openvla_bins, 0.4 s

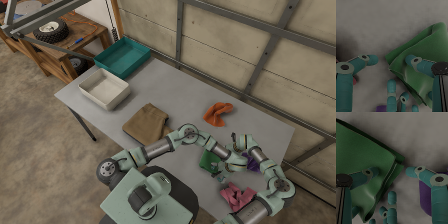R 357 267 1161, -17 49 85, 82 55 -16, 56, tips 0 -36 147, 32 18 147, -31 18 147. L 296 350 1102, -15 46 88, -82 -55 15, 56, tips 0 36 147, 31 -18 147, -31 -19 146. Base. Camera 1959, 0 -56 -83

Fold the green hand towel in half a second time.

128 130 130 128 128 128 102 128 128 127 128 128 128 128 128 128 128 128 130 128 127 128 102 128 128 128 128 128 128 127 129 128 128 128 128
